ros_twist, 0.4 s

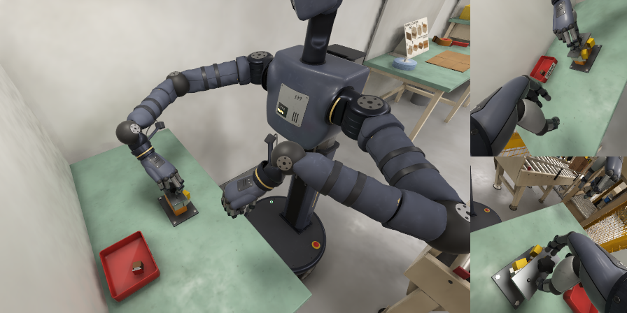R 562 -95 121, 0 0 -100, -37 93 0, 55, tips 15 12 124, 24 82 125, 6 82 125, -10 40 66, -21 39 59. L 466 166 202, 0 1 -100, -84 54 0, 22, tips 15 -21 124, 16 -73 125, 7 -43 74, -10 -40 66, -22 -39 59. Base. Camera 688 466 737, -43 -60 -68, -81 59 -1

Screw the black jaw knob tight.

right_twist: {linear: {x: 0.000, y: 0.001, z: 0.003}, angular: {x: 0.01, y: 0.00, z: 0.45}}
right_gripper: {position: 0.055}
right_thumb: {thumb_x: 0.000, thumb_y: 0.000, thumb_z: 0.000}
right_index: {index_x: 0.000, index_y: 0.000, index_z: 0.000}
right_middle: {middle_x: 0.000, middle_y: 0.000, middle_z: 0.000}
right_ring: {ring_x: 0.000, ring_y: 0.000, ring_z: 0.000}
right_little: {little_x: 0.000, little_y: 0.000, little_z: 0.000}
left_twist: {linear: {x: 0.000, y: 0.000, z: 0.000}, angular: {x: 0.00, y: 0.00, z: 0.00}}
left_gripper: {position: 0.022}
left_thumb: {thumb_x: 0.000, thumb_y: 0.000, thumb_z: 0.000}
left_index: {index_x: 0.000, index_y: 0.000, index_z: 0.000}
left_middle: {middle_x: 0.000, middle_y: 0.000, middle_z: 0.000}
left_ring: {ring_x: 0.000, ring_y: 0.000, ring_z: 0.000}
left_little: {little_x: 0.000, little_y: 0.000, little_z: 0.000}
cmd_vel: {linear: {x: 0.000, y: 0.000}, angular: {z: 0.000}}
